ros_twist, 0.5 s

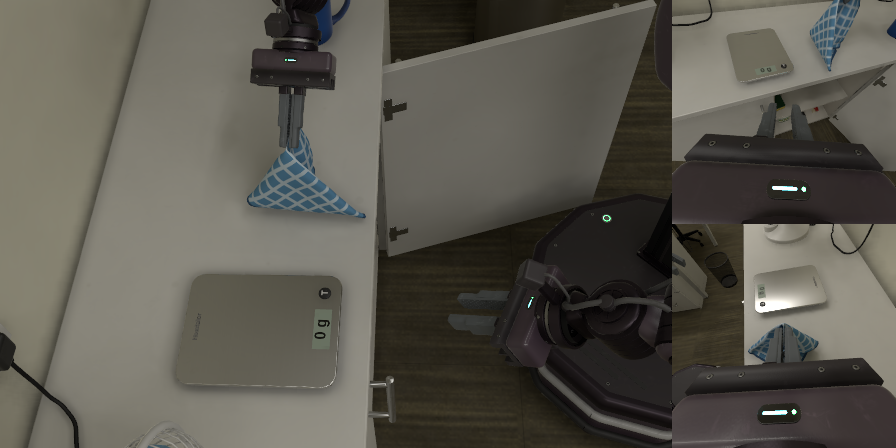R 534 -404 879, 61 51 -61, 64 -77 0, 2. L 543 -60 853, 30 -76 -58, -93 -37 0, 21. Camera 898 213 1734, -31 -45 -84, -75 66 -8

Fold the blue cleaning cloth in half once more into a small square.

right_twist: {linear: {x: -0.003, y: -0.003, z: 0.000}, angular: {x: 0.00, y: 0.00, z: 0.09}}
right_gripper: {position: 0.000}
left_twist: {linear: {x: 0.000, y: 0.000, z: 0.000}, angular: {x: 0.00, y: 0.00, z: 0.00}}
left_gripper: {position: 0.021}
